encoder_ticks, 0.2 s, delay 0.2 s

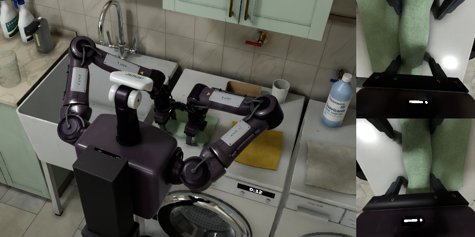R joints 120 31 -117 118 -60 10 89, 438 -73 23, 15 13 -98, 99 -5 14, 74. L joints 122 25 -119 115 -56 13 86, 443 38 23, 13 -14 -98, -99 5 -14, 74. Torso joints 615. Base. Camera -737 -508 1361, 65 28 -70, 41 -91 1
3418,2403,715,3395,1363,2157,3056,74,3436,2328,690,3354,1415,2191,3032,74,615,0,0,2048

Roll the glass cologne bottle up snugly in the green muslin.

3417,2406,717,3407,1360,2154,3064,74,3437,2331,693,3362,1413,2189,3037,74,615,0,0,2048
